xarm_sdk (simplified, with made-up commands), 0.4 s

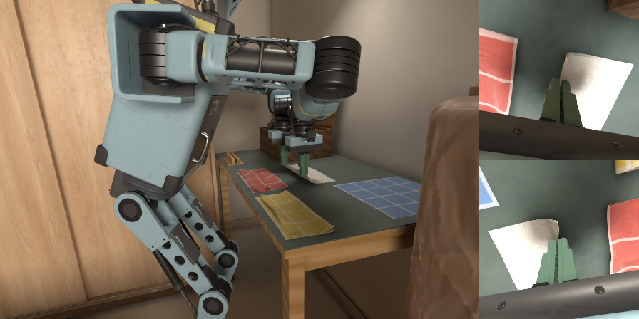R 376 34 818, 0 0 -100, -94 -34 0, 2. L 320 185 818, 0 0 -100, 94 35 0, 2. Base. Camera 270 -787 1073, -12 96 -24, 99 11 -6
right.set_servo_cartesian([376.4, 34.2, 818.1, -179.8, -0.1, -69.9])
right.set_gripper_position(13)
left.set_servo_cartesian([320.4, 185.0, 818.1, -179.9, 0.1, 110.3])
left.set_gripper_position(13)
base.move(0.0, 0.0, 0.0)

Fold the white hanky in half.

right.set_servo_cartesian([353.6, 26.1, 807.0, -179.9, -0.2, -69.9])
right.set_gripper_position(0)
left.set_servo_cartesian([298.7, 176.7, 806.6, -179.9, 0.1, 110.3])
left.set_gripper_position(0)
base.move(0.1, 0.1, 0.0)
